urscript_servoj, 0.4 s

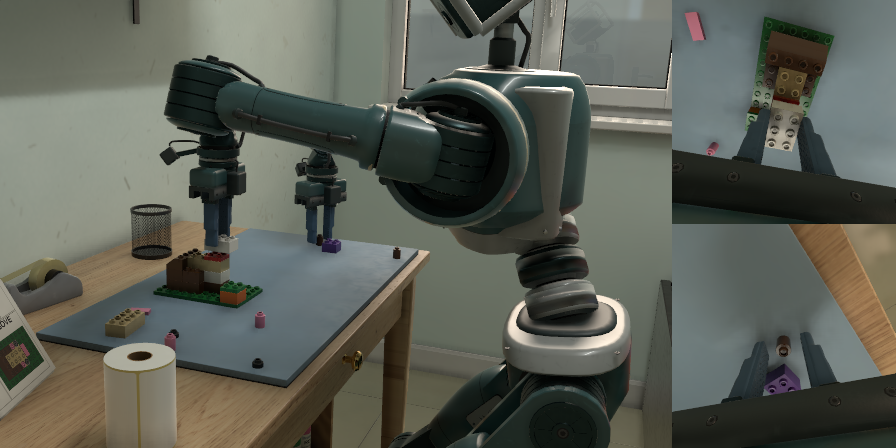R joints 87 69 -100 102 -94 78 -121, 434 -362 32, 0 0 -100, -42 -91 0, 36. L joints 101 16 -103 87 -79 81 -111, 474 24 115, 0 0 -100, -1 -100 0, 31. Torso joints 299. Base. Camera -134 1160 449, 32 -92 -23, -94 -34 4
servoj([1.5198, 1.1971, -1.7428, 1.7832, -1.6325, 1.3620, -2.1152]) # right
rq_move(172) # right
servoj([1.7656, 0.2716, -1.8033, 1.5176, -1.3767, 1.4055, -1.9431]) # left
rq_move(184) # left
set_torso([0.299])
set_base([0.000, 0.000, 0.0000])

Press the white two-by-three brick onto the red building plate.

servoj([1.5193, 1.1957, -1.7428, 1.7810, -1.6318, 1.3621, -2.1160]) # right
servoj([1.7476, 0.2695, -1.8131, 1.5166, -1.3926, 1.3898, -1.9497]) # left
rq_move(253) # left
